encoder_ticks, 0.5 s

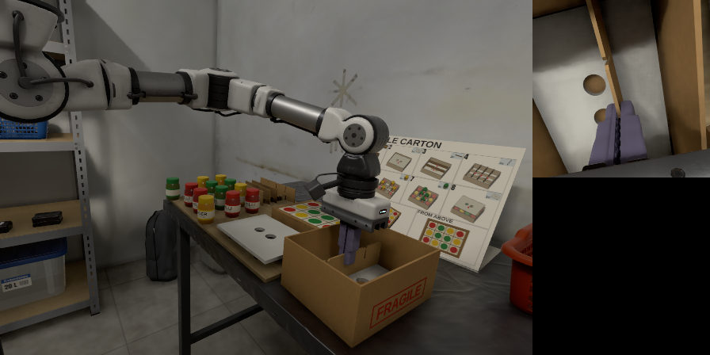R joints -16 96 102 96 85 77 103, 697 -272 57, 0 0 -100, 3 100 0, 2. Torso joints 597. Base. Camera 300 -546 302, 58 79 -22, 81 -58 6
1866,3142,3213,3140,3016,2926,3221,2,597,0,0,2048

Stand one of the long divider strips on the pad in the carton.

1866,3139,3216,3140,3019,2923,3221,18,597,0,0,2048
